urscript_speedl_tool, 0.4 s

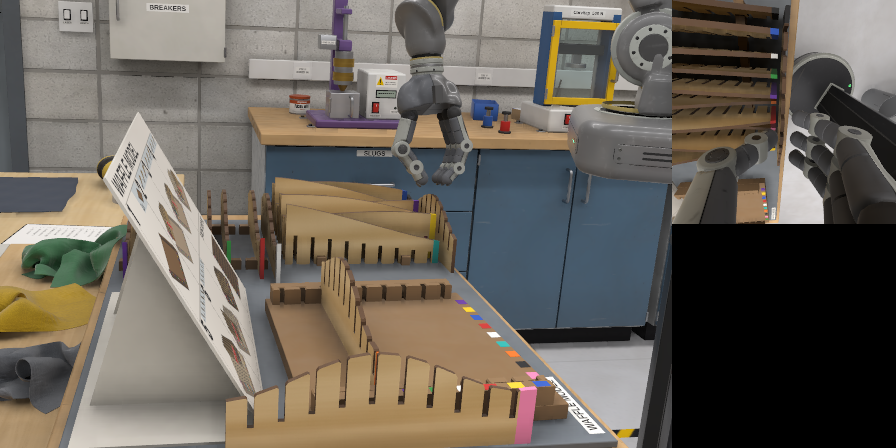R 187 282 1394, 11 98 -18, 98 -7 18, 16, tips 0 -20 176, 30 19 178, 0 18 178, -30 18 178. Base. Camera 428, 1 27 96, 100 -5 0

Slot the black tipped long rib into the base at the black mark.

speedl(in_tool([0.004, 0.001, 0.021, 0.00, 0.00, 0.00]), a=5)
rq_move(229)
set_thumb([0.000, 0.000, 0.000])
set_index([0.000, 0.000, 0.000])
set_middle([0.000, 0.000, 0.000])
set_ring([0.000, 0.000, 0.000])
set_base([0.000, 0.000, 0.000])
